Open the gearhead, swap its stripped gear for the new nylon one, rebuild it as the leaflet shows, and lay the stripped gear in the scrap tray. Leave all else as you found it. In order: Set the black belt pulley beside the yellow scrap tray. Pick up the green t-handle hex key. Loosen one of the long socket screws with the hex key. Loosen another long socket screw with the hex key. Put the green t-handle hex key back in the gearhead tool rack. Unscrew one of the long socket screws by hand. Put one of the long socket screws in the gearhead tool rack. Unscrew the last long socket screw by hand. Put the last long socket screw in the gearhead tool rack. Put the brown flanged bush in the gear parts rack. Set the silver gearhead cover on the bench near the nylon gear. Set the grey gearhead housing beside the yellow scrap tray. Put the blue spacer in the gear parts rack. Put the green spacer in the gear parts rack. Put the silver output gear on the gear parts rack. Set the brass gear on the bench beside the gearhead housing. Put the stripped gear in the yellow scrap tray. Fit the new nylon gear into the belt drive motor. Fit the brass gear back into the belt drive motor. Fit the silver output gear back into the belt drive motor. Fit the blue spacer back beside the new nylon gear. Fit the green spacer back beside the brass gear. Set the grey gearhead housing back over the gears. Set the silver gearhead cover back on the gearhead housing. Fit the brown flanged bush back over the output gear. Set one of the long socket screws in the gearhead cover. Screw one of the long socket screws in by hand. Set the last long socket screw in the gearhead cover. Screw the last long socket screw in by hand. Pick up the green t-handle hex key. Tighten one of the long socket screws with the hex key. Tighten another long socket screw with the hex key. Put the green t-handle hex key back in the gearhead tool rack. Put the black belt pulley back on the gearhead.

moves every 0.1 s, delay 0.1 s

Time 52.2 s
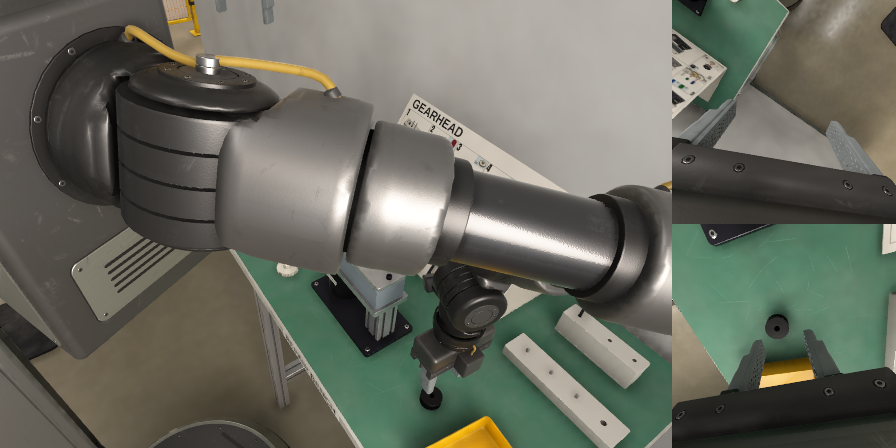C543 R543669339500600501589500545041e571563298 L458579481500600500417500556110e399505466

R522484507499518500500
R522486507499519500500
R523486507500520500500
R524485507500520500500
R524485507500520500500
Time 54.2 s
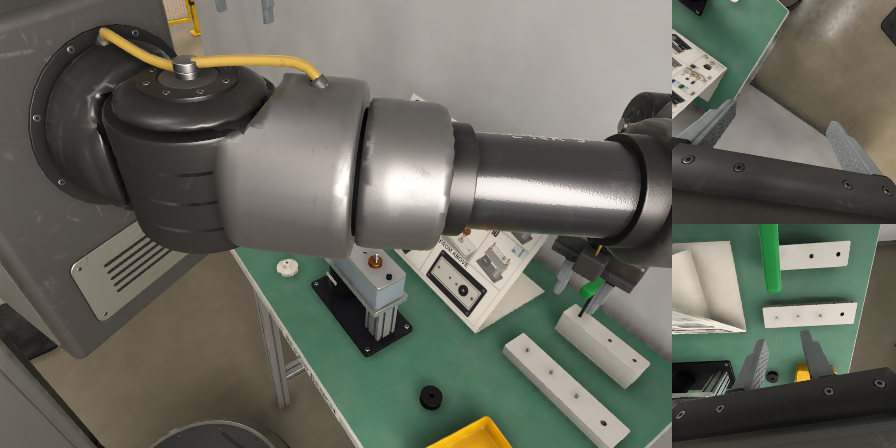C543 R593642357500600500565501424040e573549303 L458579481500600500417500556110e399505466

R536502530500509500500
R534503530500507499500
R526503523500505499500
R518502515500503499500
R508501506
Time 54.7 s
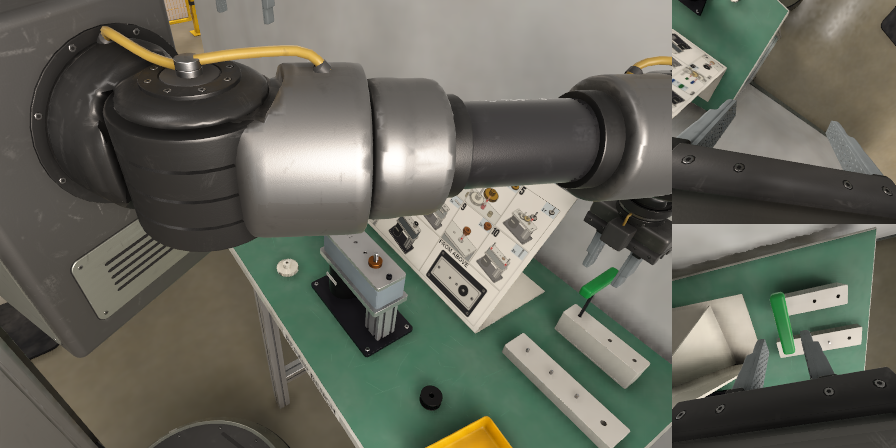C543 R609642370499600500554501416040e573550325 L458579481500600500417500556110e399505466

hold
R500500499
hold
hold
R500504500
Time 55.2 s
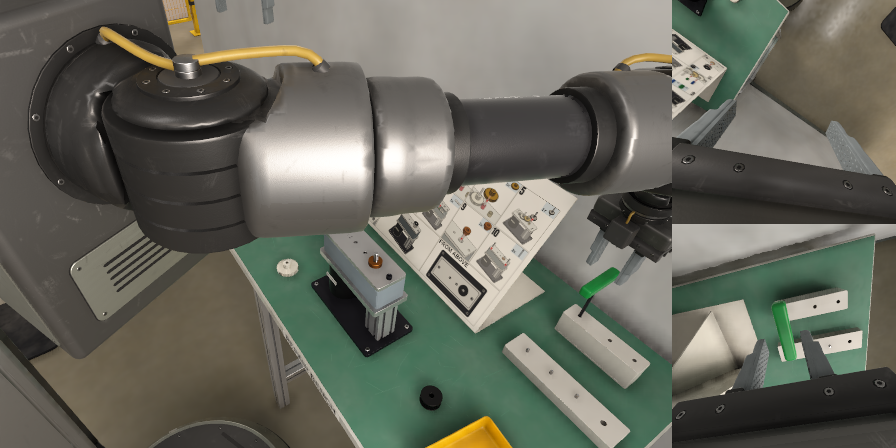C543 R611643370500600500553500415040e572551329 L458579481500600500417500556110e399505466

R500509500
R500516499
R501521499
R502524499500501500500
R501525499
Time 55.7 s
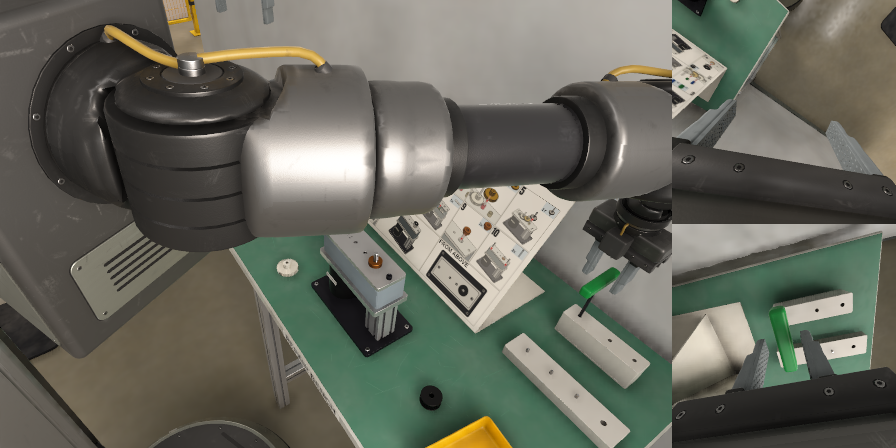C543 R611649370500600500553500415040e571554330 L458579481500600500417500556110e399505466

R501520499
R500513499
R499506500
R499502500
hold
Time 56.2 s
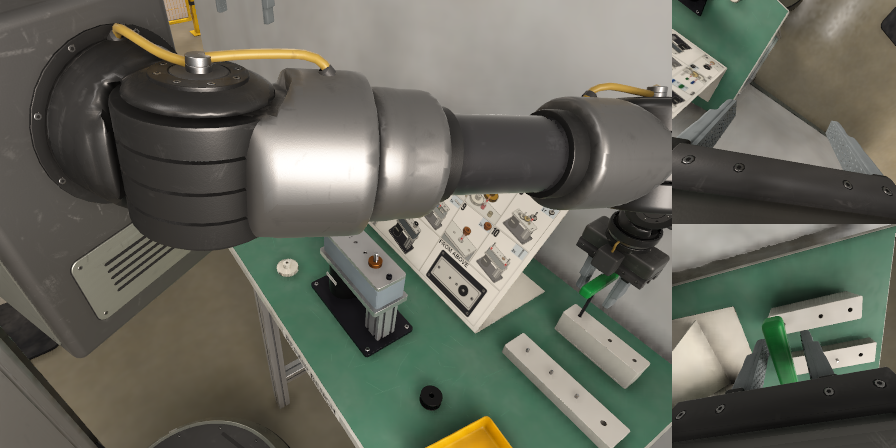C543 R611657370500600500553500415040e570560333 L458579481500600500417500556110e399505466

hold
R500500500500500500460
hold
hold
hold
hold
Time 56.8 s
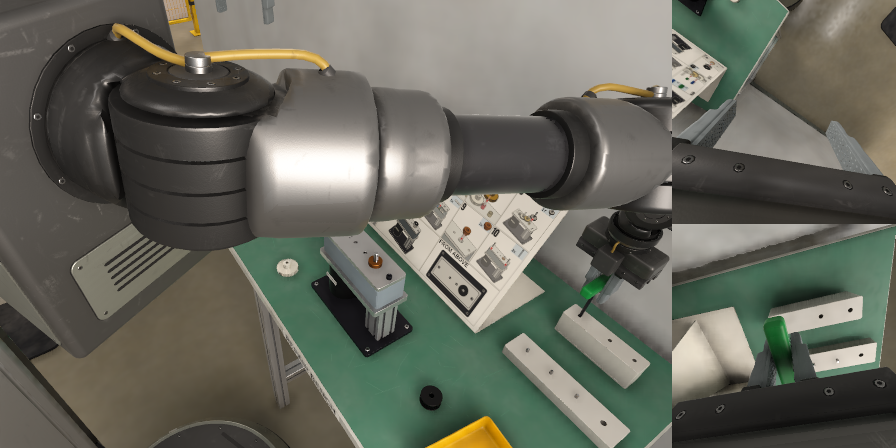C543 R611657370500600500553500415018e570560333 L458579481500600500417500556110e399505466

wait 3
R500494500
R500488500
R499482499
R499478499
R499477499
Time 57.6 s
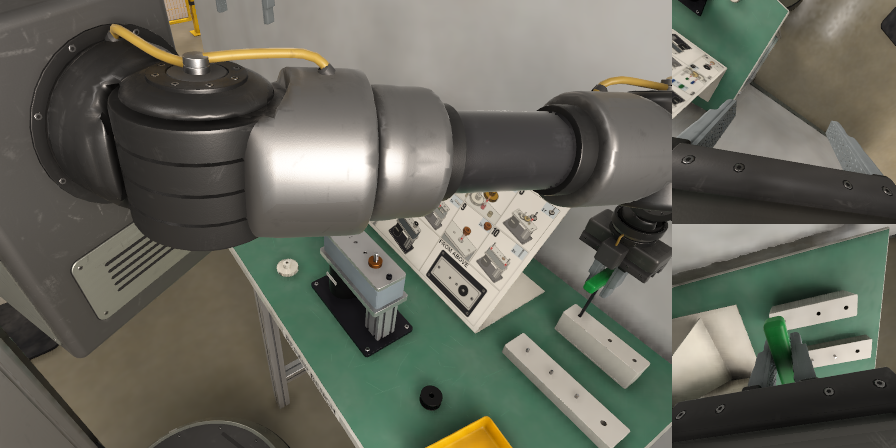C543 R611652370500600500553500415017e571557332 L458579481500600500417500556110e399505466

R500477499
R500477499
R499475499
R496476498
R492477496
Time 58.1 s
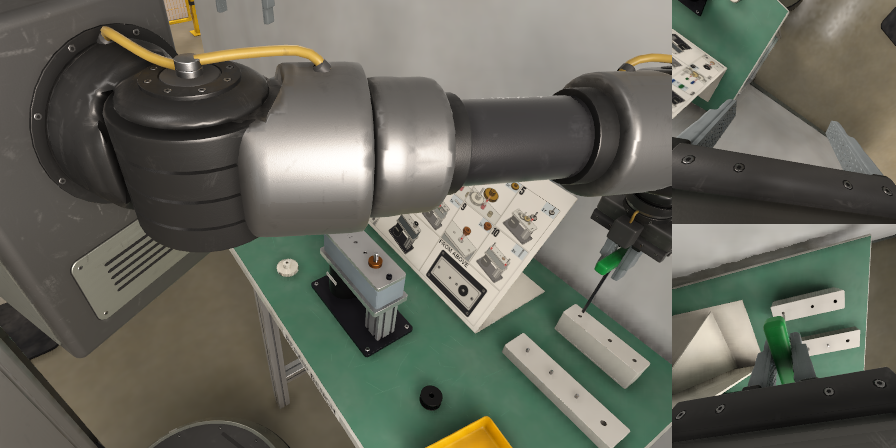C543 R611640369500600500553500415017e572550328 L458579481500600500417500556110e399505466

R486480493e503482480
R478481490e502480474
R469480485e502480467
R462476481e501479461
R457473479e499477461
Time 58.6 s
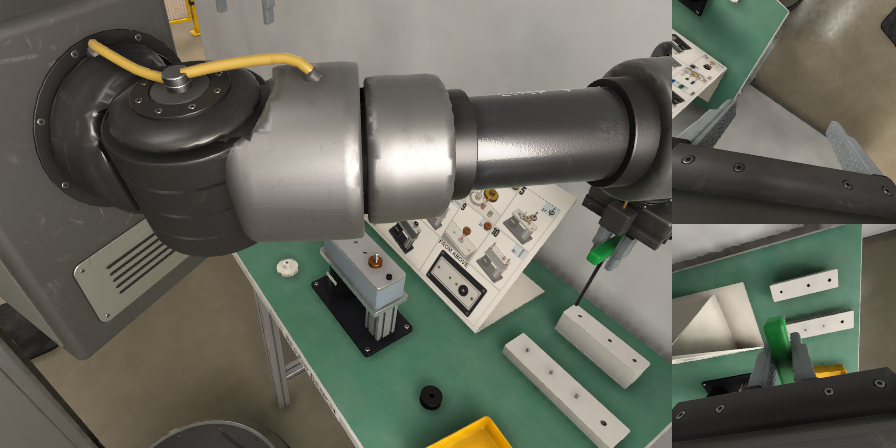C543 R601630365500600500553500415017e574542316 L458579481500600500417500556110e399505466

R455473480e497482465
R453475484e496484472
R450477489e496485481
R448479497e497485492
R448482503e497482504
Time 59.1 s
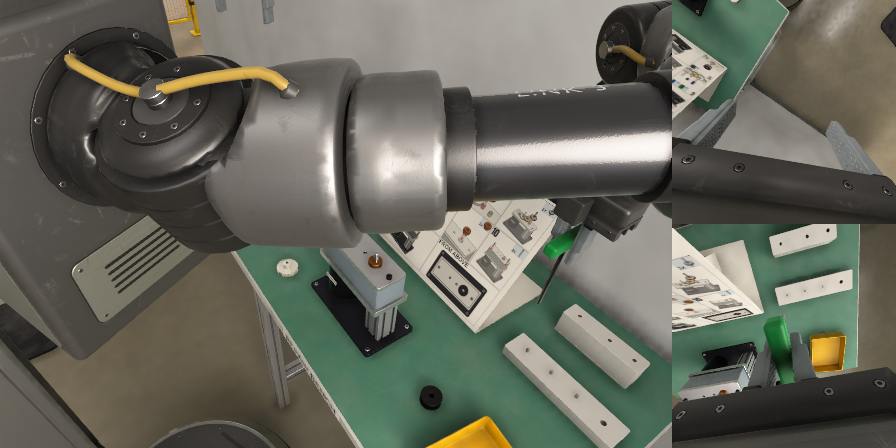C543 R578618357501600501553500415017e572532300 L458579481500600500417500556110e399505466

R448485513e499481518
R450488520e499483530
R452492527e499485540
R454496531e497487547
R454496534e494487552
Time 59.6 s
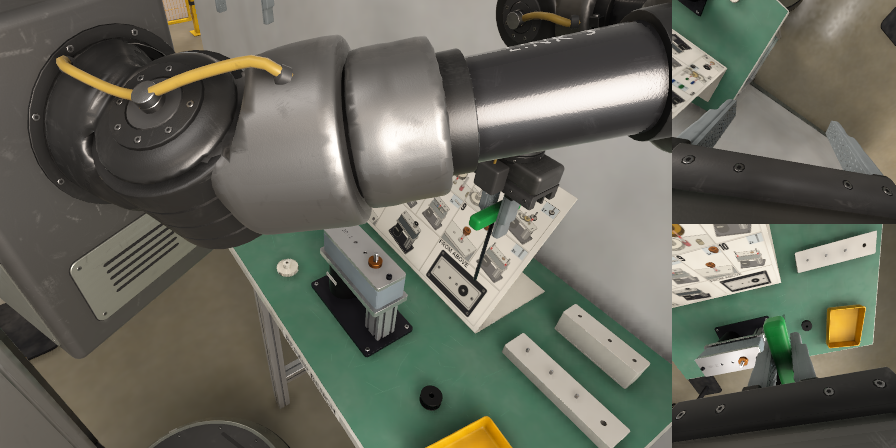C543 R553612365501600500552500415017e571524309 L458579481500600500417500556110e399505466

R453497533e491488554
R452497533e487490555
R453497532e484491555
R454497531e481492554
R454496531e478492553
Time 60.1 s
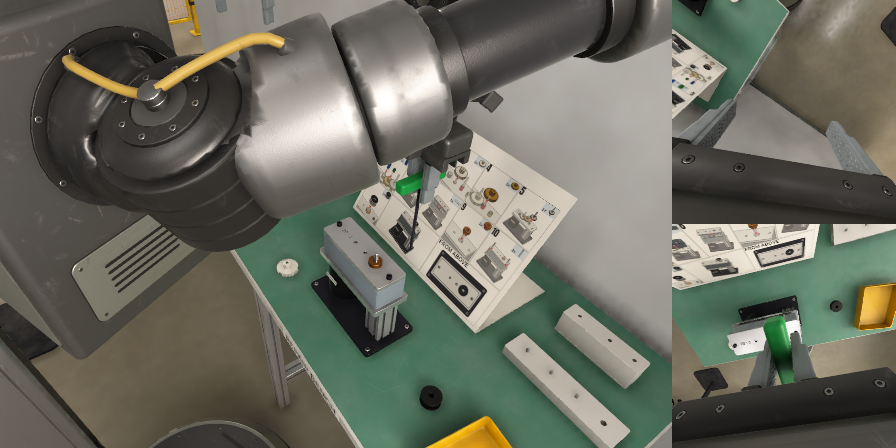C543 R530610382500600500552500415017e567518336 L458579481500600500417500556110e399505466

R453496532e473493553
R455495533e471493550
R460495529e472494542
R466496525
R475502517
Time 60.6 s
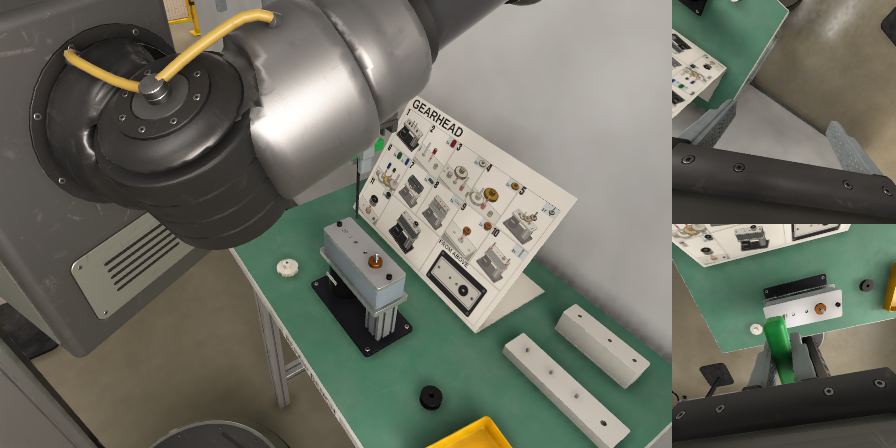C543 R509608398500600500553500415017e554514361 L458579481500600500417500556110e399505466

R485508511
R493512505
R499512502
R500508500
hold
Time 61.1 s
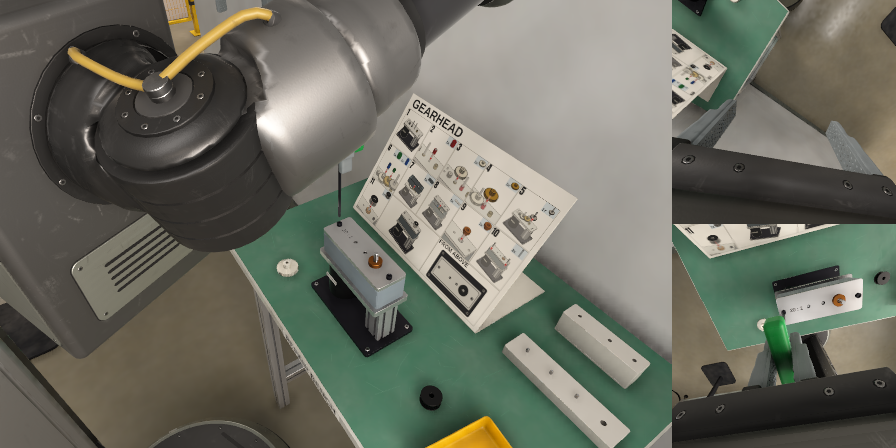C543 R504613402500600500552500415017e549517370 L458579481500600500417500556110e399505466

hold
hold
hold
R500502500
R500505500
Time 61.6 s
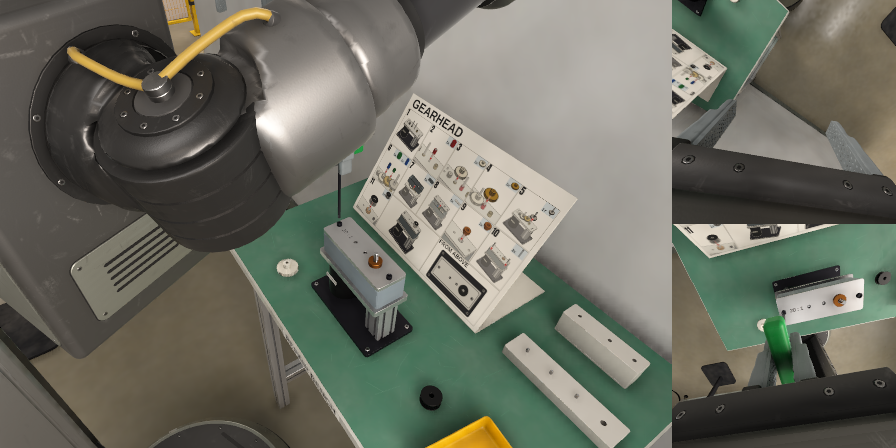C543 R503613402500600500553500415017e549518370 L458579481500600500417500556110e399505466

R500506499
R500506499
hold
hold
hold
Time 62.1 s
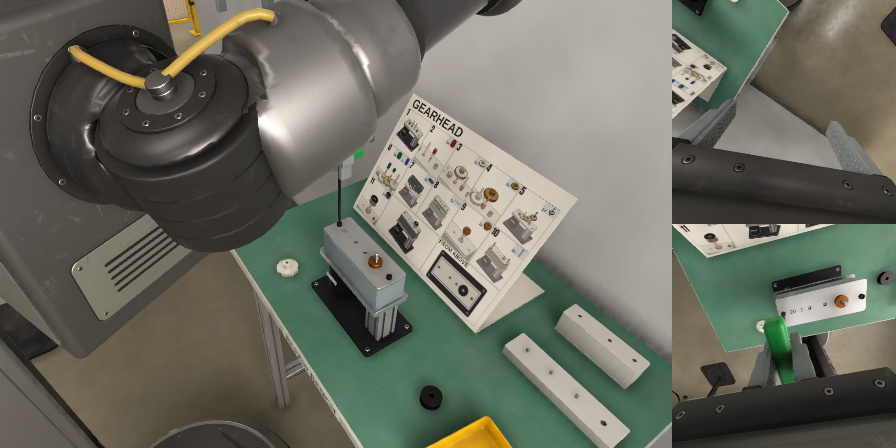C543 R503615402500600500553500415017e549520371 L458579481500600500417500556110e399505466

hold
hold
hold
hold
hold
hold
R500499500
R500498500
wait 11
R499500500
R499501500
hold
R500501500
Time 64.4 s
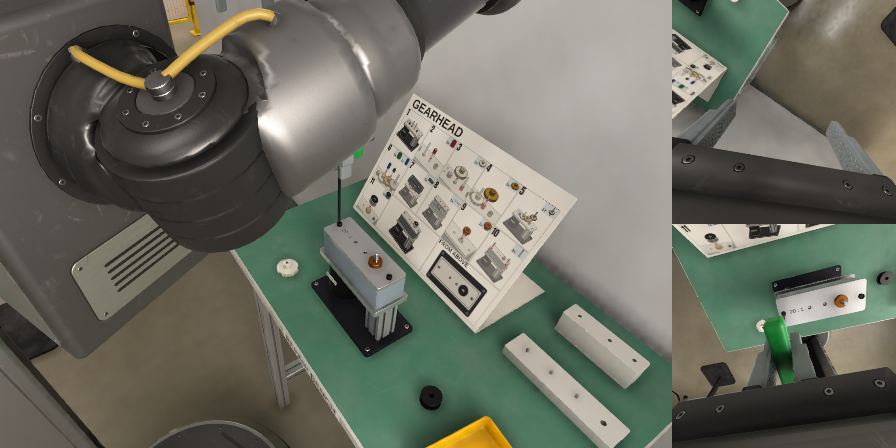C543 R503615402500600500553500415017e549520371 L458579481500600500417500556110e399505466

R500501500
R500502500
hold
R500501500
R500501500
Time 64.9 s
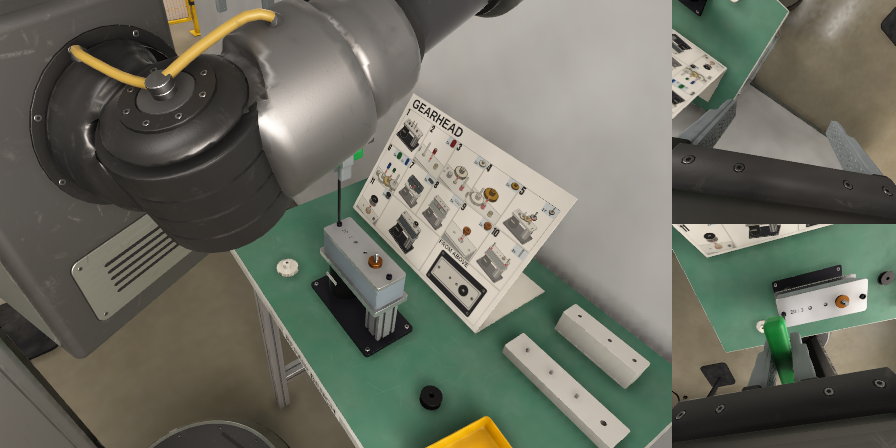C543 R503616402500600500553500415017e549521371 L458579481500600500417500556110e399505466

R500502500
hold
R500502499
hold
hold
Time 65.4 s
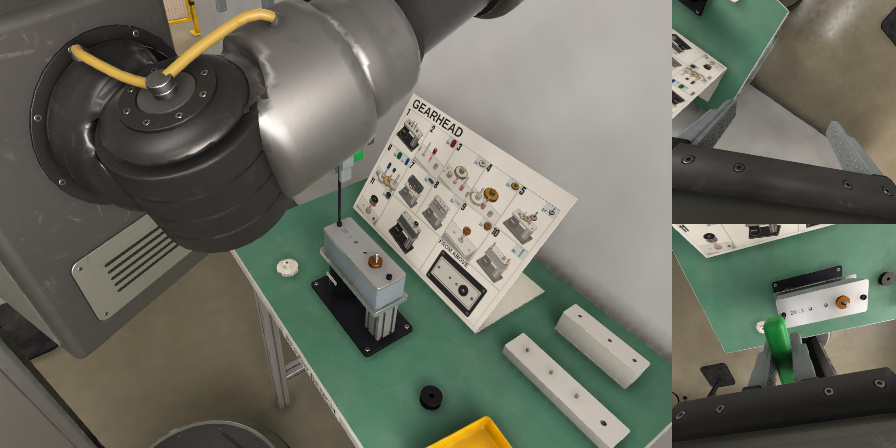C543 R503617402500600500553500415017e549521371 L458579481500600500417500556110e399505466

R500500500
R500501500
hold
R499502500
hold
R500500500
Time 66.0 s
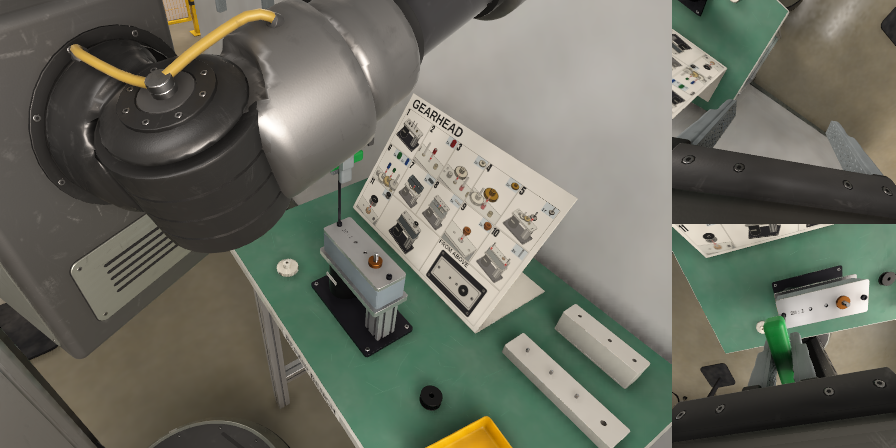C543 R503617402500600500553500415017e549521371 L458579481500600500417500556110e399505466

hold
hold
hold
hold
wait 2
R500501500
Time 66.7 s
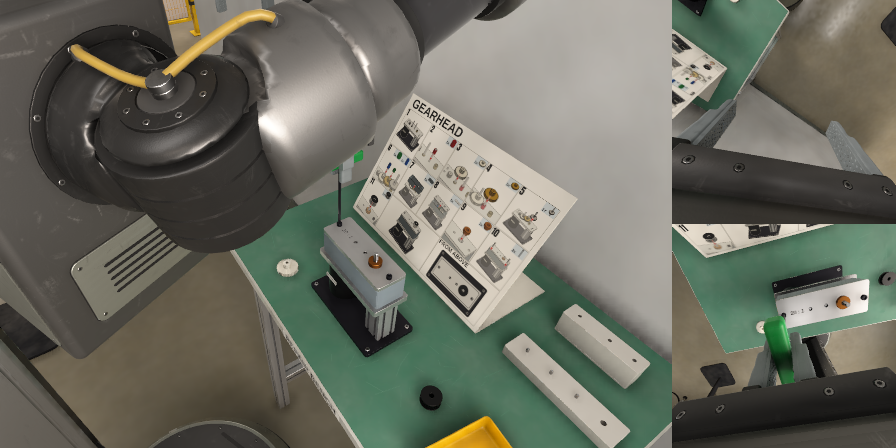C543 R503617402500600500553500415017e549521371 L458579481500600500417500556110e399505466

hold
R500502500
hold
hold
R501501500
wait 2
R500502500
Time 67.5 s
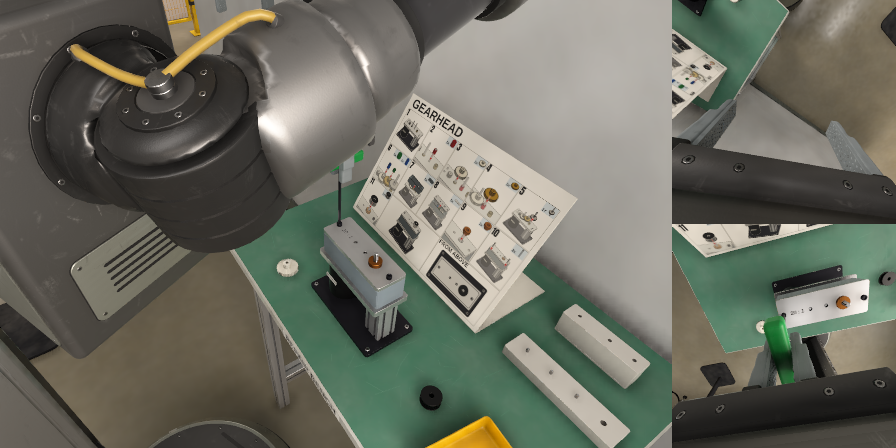C543 R503617402499600500553500415017e549522371 L458579481500600500417500556110e399505466

hold
hold
R500501500
hold
R499502499
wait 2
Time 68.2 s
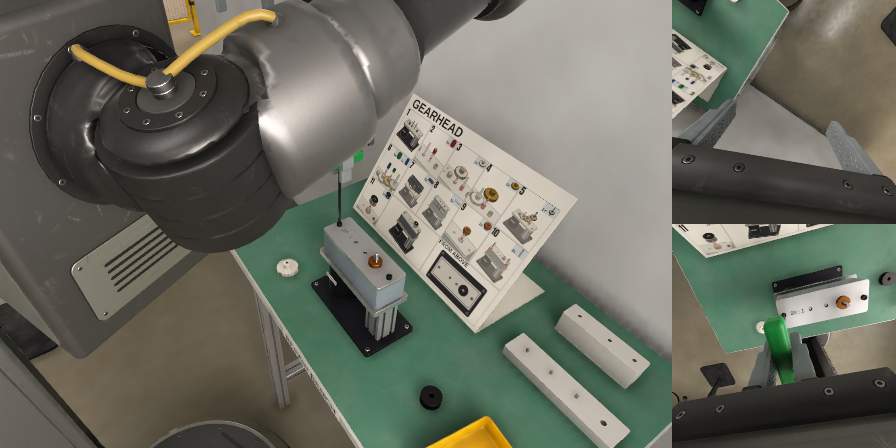C543 R503617402500600500553500415017e549522371 L458579481500600500417500556110e399505466

R500501500
hold
hold
hold
R500502499
hold
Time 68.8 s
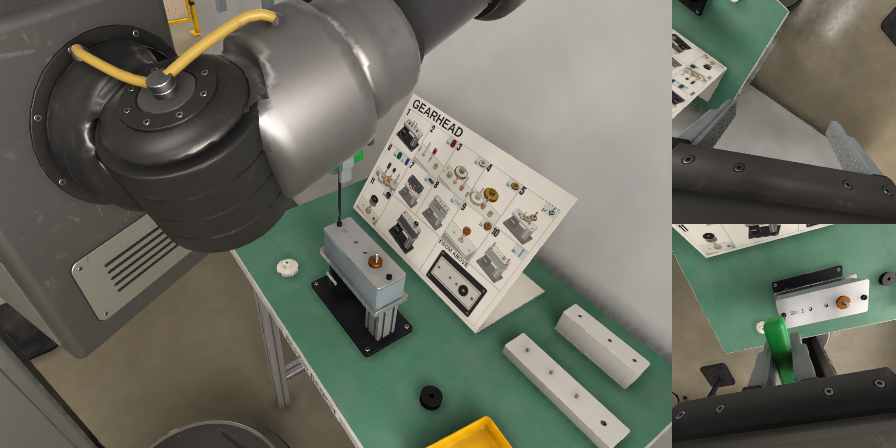C543 R503617402500600500553500415017e549522371 L458579481500600500417500556110e399505466

hold
hold
R500501500
hold
hold
R500502500
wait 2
R500501500
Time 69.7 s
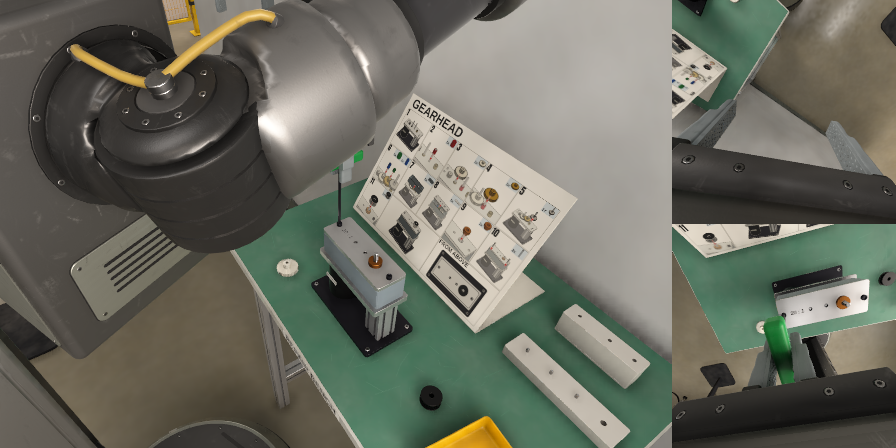C543 R503617402500600500553500415017e549522371 L458579481500600500417500556110e399505466

hold
R500502500
hold
hold
R500501500
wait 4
R500499500
R500498500
R499498499501500499500
R499498499
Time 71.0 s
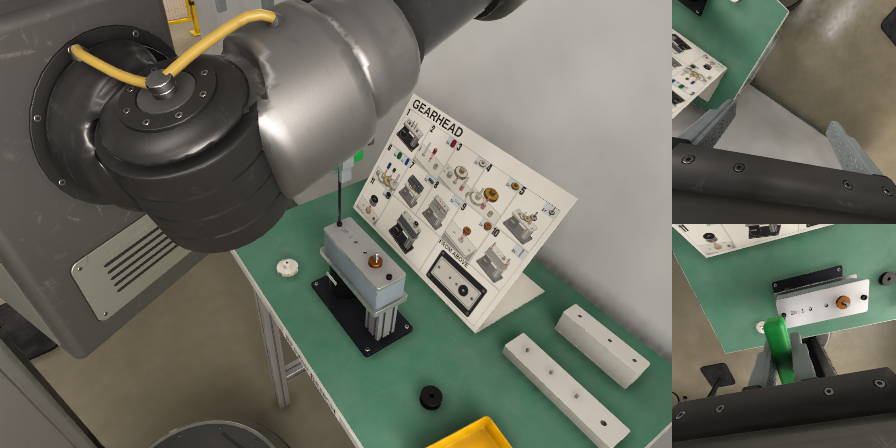C543 R503617402500600500553500415017e549521371 L458579481500600500417500556110e399505466

R499498499
R500498500
hold
hold
hold
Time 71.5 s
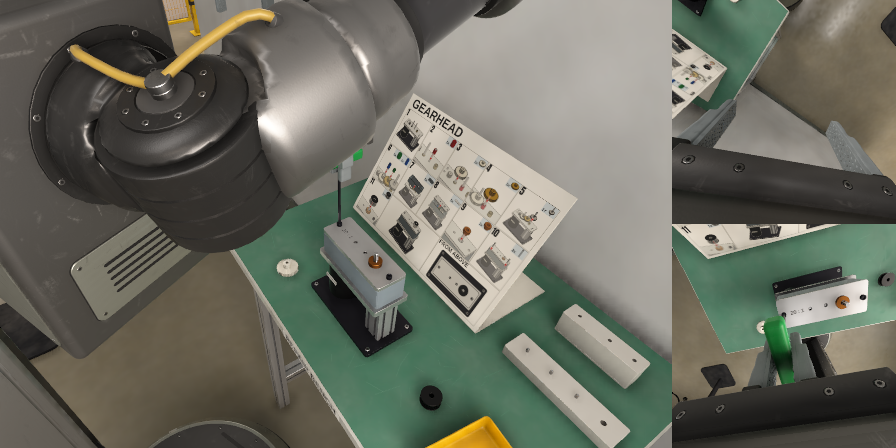C543 R503616402501600501553500415017e549521371 L458579481500600500417500556110e399505466

hold
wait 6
R499499499
hold
hold
hold
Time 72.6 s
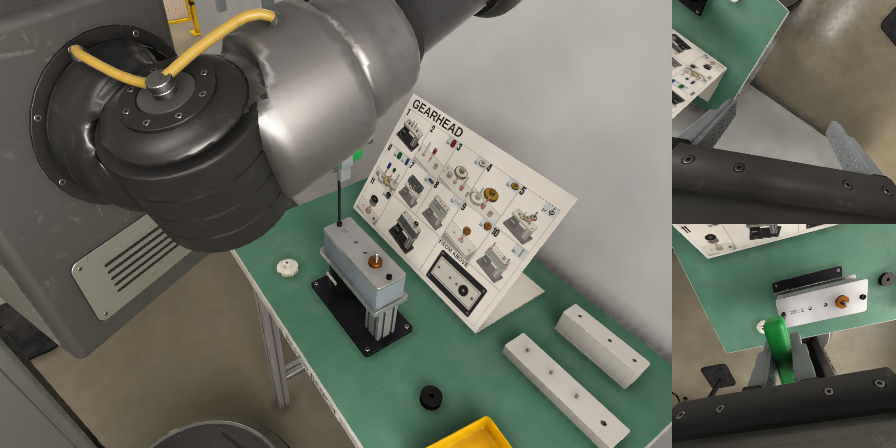C543 R503616402501600501553501415017e549521371 L458579481500600500417500556110e399505466

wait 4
R500500499
R500501499
R500502500
R500502500
R500503500
hold
R500502499
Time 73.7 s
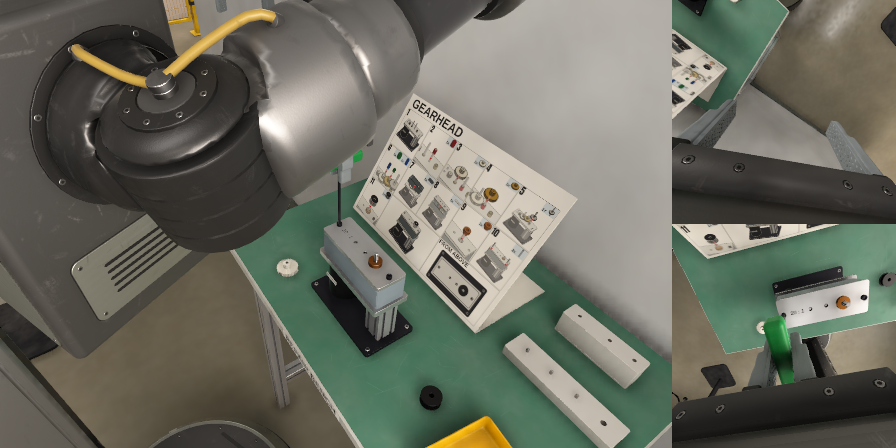C543 R503617402501600501553501415017e549521371 L458579481500600500417500556110e399505466

R500502499
hold
R500502499500500500500
hold
hold
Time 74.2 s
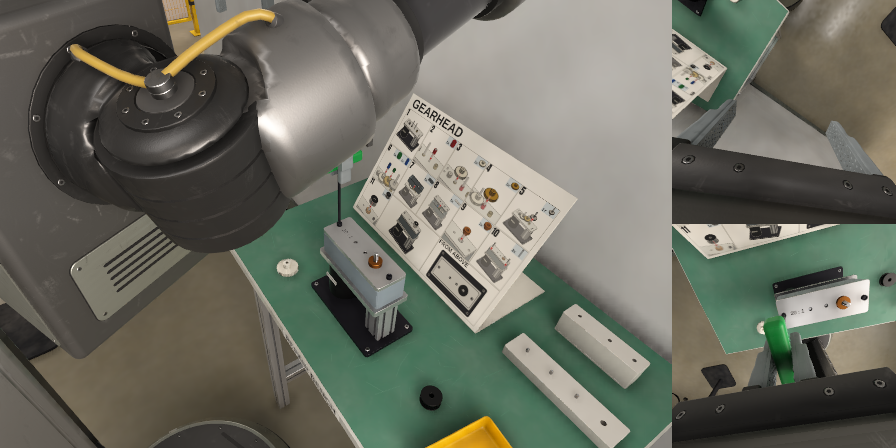C543 R503617401501600502553501415017e549522371 L458579481500600500417500556110e399505466

R500500500
hold
hold
R500500500
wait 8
R500501500
hold
R500502500500498500500
R500502500500495500500
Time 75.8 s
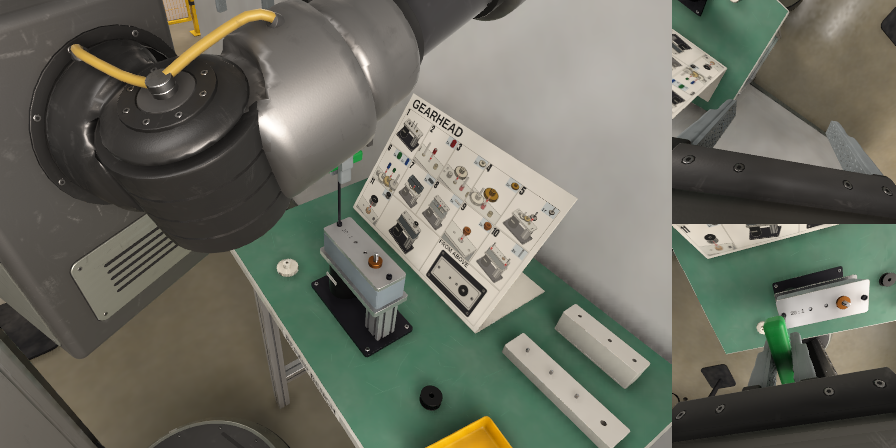C543 R503617402501600501553501415017e549522371 L458579481500600500417500556110e399505466

R500502500500492500500
R500502500500491500500
R500501500500491500500
R500502499500491500500
R499502499500491500500
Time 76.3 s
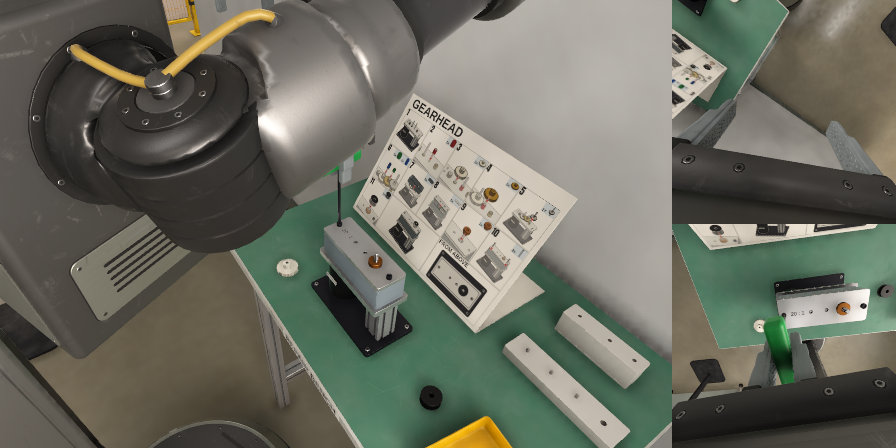C543 R503617402501600501562501422017e549522371 L458579481500600500417500556110e399505466

R499501499500491500500
R500500500500501500500
hold
hold
hold
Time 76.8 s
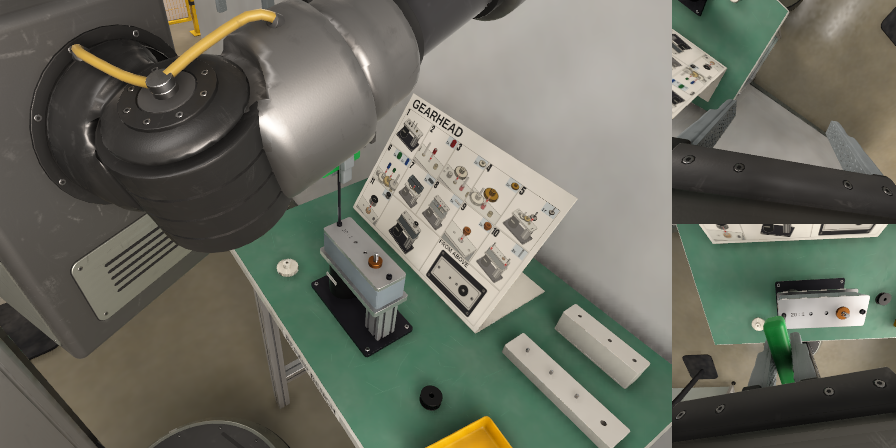C543 R503617402501600502566501425017e549522371 L458579481500600500417500556110e399505466

hold
hold
hold
R500501500
R500502500
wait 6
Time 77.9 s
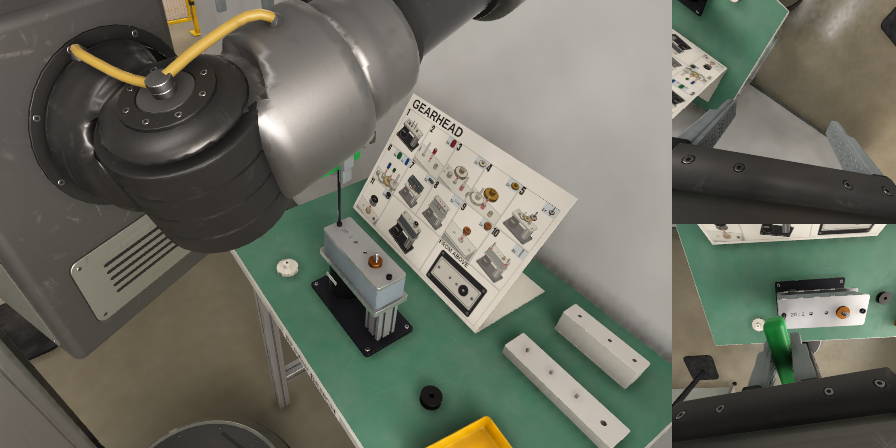C543 R503617402501600502566501425017e549522371 L458579481500600500417500556110e399505466

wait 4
R500503500
hold
R500503500500499500500
R500504500500493500500
R500504500500486500500
R501503500500482501500
R501503500500480501500
R500504500500480500500
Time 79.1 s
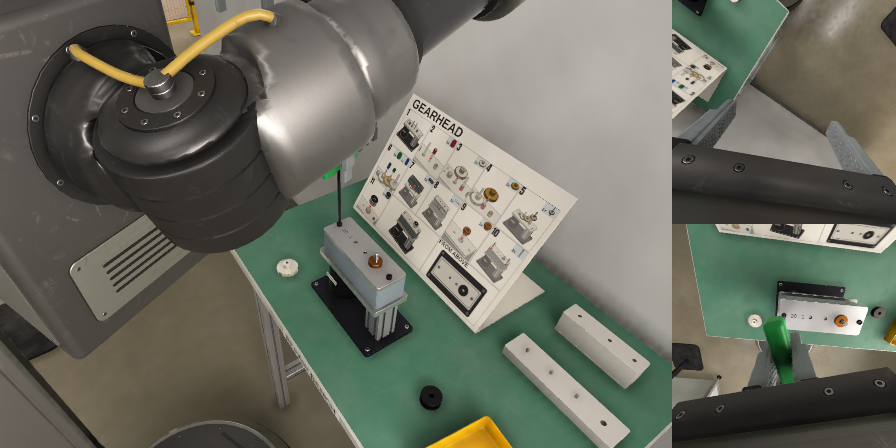C543 R503617402501600502579501438017e549522371 L458579481500600500417500556110e399505466

R500504500500480500500
R500503500500480500500
R500503499500480500500
R499504499500480500500
R501504499500480501500
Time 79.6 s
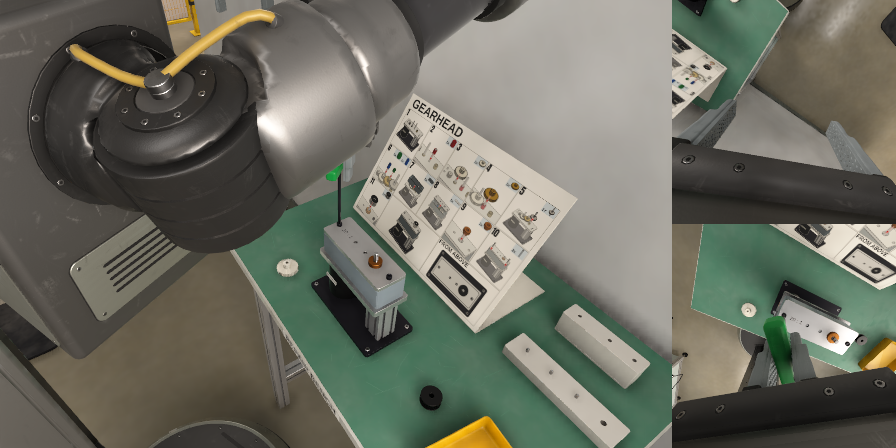C543 R503617402501600502595500468017e549522371 L458579481500600500417500556110e399505466

R501504500499480501500
R501503500499480501500
R500504499500480500500
R500504499500480500500
R500503499500479500500
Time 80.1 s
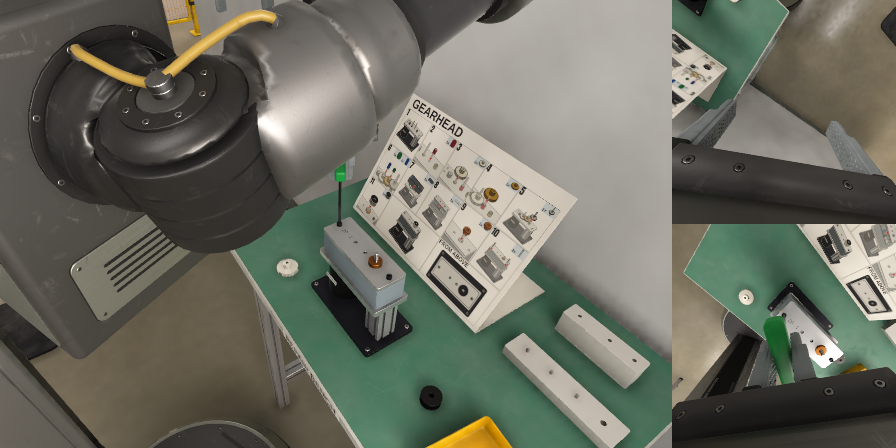C543 R503617402500600502600500501017e550522370 L458579481500600500417500556110e399505466

R500503500499479500500
R500504500499480500500
R500504500499480500500
R499504498500480500500
R499503498500480500500
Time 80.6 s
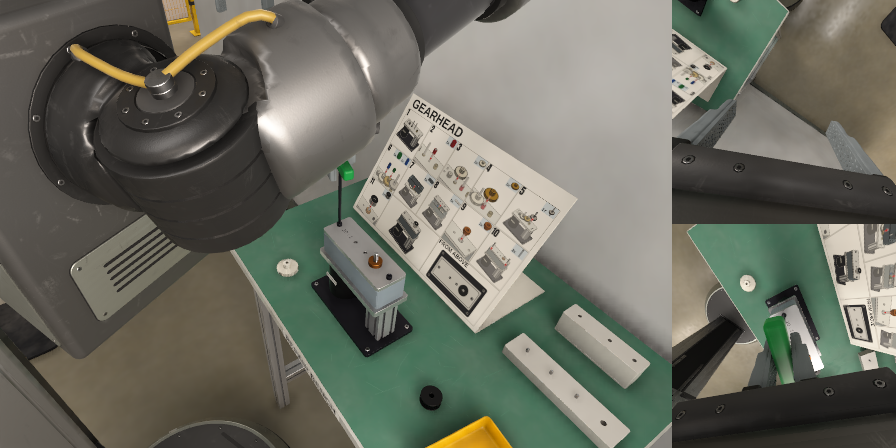C543 R503617402500600501594500535017e550522371 L458579481500600500417500556110e399505466

R501504499499480501500
R501504499499480501500
R501504499499480501500
R500503499499480500500
R500503499499480500500
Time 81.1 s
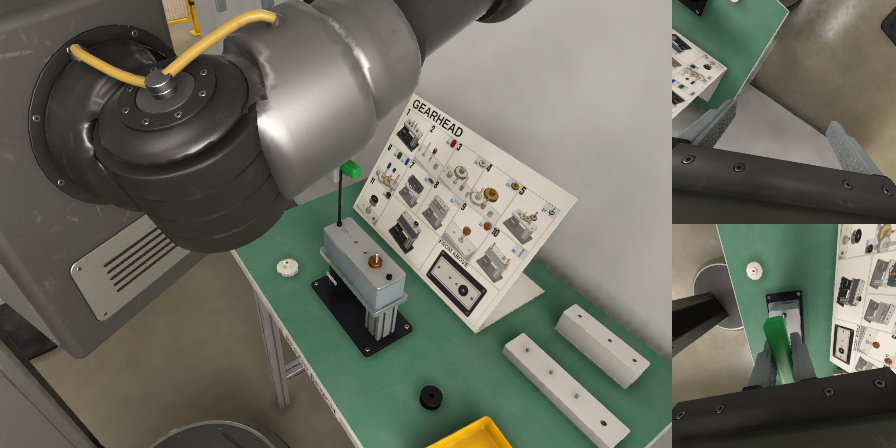C543 R503617402499600501576500564017e550522370 L458579481500600500417500556110e399505466

R500504499499480500500
R500504500499480500500
R500504500499480500500
R501504499500480501500
R501504499500480501500
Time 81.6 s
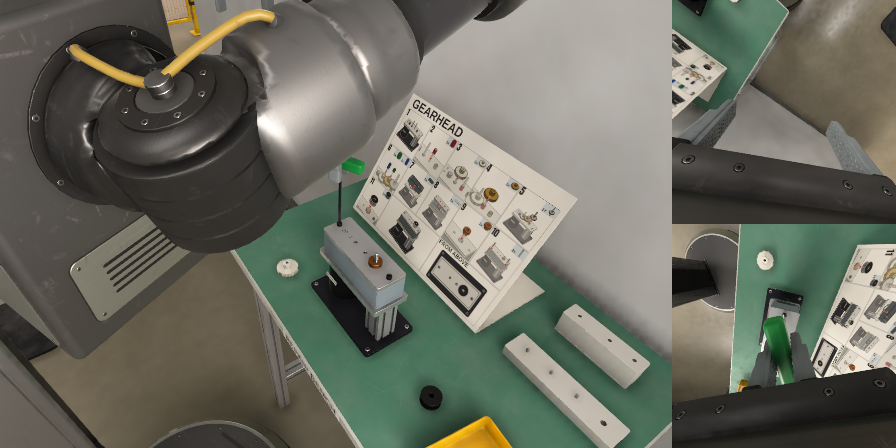C543 R503617402499600500551500586017e549522371 L458579481500600500417500556110e399505466

R500503500499480500500
R500504500499480500500
R500504500499480500500
R500504499500480500500
R500503499500480500500
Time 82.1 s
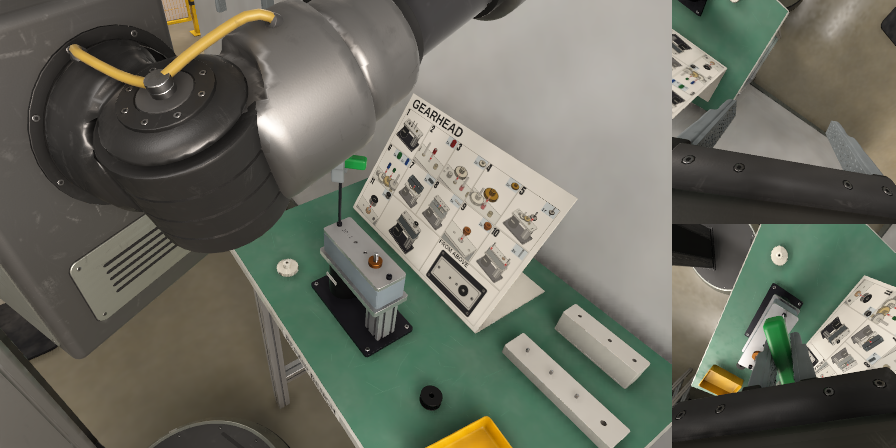C543 R503617402499600500519501598017e549522371 L458579481500600500417500556110e399505466

R501503499500480501500
R501504500499480501500
R500504500499480500500
R500504499500479500500
R500504499500480500500
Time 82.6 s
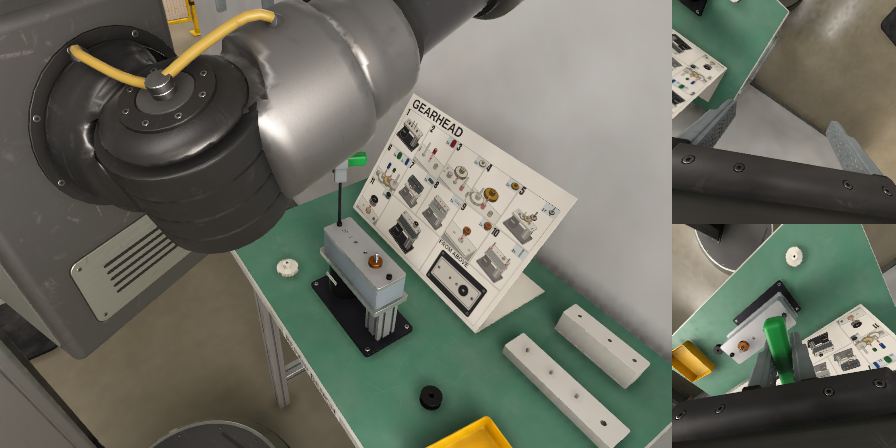C543 R503617402499600499485501599017e549521372 L458579481500600500417500556110e399505466

R500503500499480500500
R500503499499480500500
R502504500499480501500
R502503499500481501500
R501500499500488500500
